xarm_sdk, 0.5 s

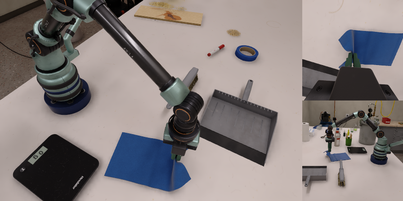R 508 -48 987, 2 0 -100, -97 -25 -2, 3. Camera 539 -268 1494, -30 56 -77, 87 49 1
arm.set_servo_cartesian([507.9, -48.2, 986.6, -178.8, -0.4, -75.5])
arm.set_gripper_position(36)

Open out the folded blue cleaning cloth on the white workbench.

arm.set_servo_cartesian([400.9, -74.9, 987.8, -179.3, -0.2, -75.5])
arm.set_gripper_position(14)
